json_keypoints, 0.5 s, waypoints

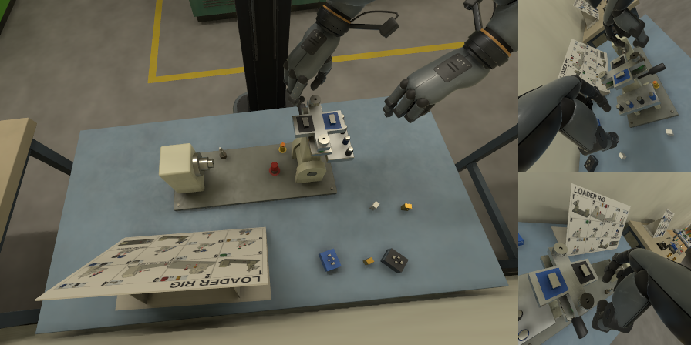R 505 42 294, 0 0 -100, 54 -84 0, 17, tips 17 23 107, 26 69 109, 6 44 75, -13 40 66. L 589 226 313, 0 0 -100, -29 96 0, 21, tips 17 -20 123, 26 -73 125, 6 -43 75, -13 -40 66. Base. Camera 881 -75 752, -40 -1 -92, 10 99 -5
{"right": {"points": [505.5, 42.0, 414.2, 495.2, 57.3, 294.3, 515.0, 26.2, 294.2], "thumb": [17.3, 23.3, 107.2], "index": [26.0, 69.3, 108.8], "middle": [5.6, 44.0, 75.0], "ring": [-13.1, 40.3, 66.5]}, "left": {"points": [588.6, 226.4, 433.4, 582.8, 246.3, 313.4, 594.7, 206.6, 313.4], "thumb": [16.8, -20.0, 123.1], "index": [25.8, -72.5, 125.3], "middle": [5.6, -43.4, 75.1], "ring": [-13.1, -40.3, 66.2]}, "base": [0.0, 0.0, 0.000]}

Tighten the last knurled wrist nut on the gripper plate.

{"right": {"points": [504.2, -54.2, 434.6, 487.9, -46.6, 314.6, 521.2, -61.3, 314.7], "thumb": [17.3, 23.5, 107.3], "index": [25.7, 68.9, 108.8], "middle": [5.6, 44.2, 74.4], "ring": [-13.2, 40.3, 66.6]}, "left": {"points": [560.8, 185.9, 435.4, 546.0, 199.6, 315.3, 576.1, 171.7, 315.4], "thumb": [17.0, -20.0, 123.1], "index": [25.8, -72.5, 125.4], "middle": [5.6, -43.4, 74.4], "ring": [-13.2, -40.7, 65.8]}, "base": [0.1, 0.0, 0.000]}
